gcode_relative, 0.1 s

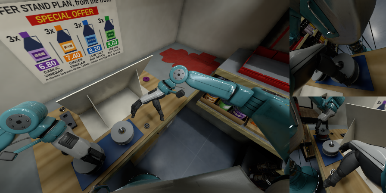R 363 -63 114, -45 13 -88, 29 96 0, 96, tips 15 -17 121, 21 111 121, 4 111 123. L 250 179 96, -4 2 -100, 45 89 0, 93, tips 16 8 124, 21 -100 126, 4 -100 125. Base. Camera 130 -13 526, 65 -11 -75, -16 -99 0

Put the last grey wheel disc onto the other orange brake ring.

T2 G91 G1 X0.0 Y0.0 Z-4.0 A0.0 B0.0 C0.0 S78.5
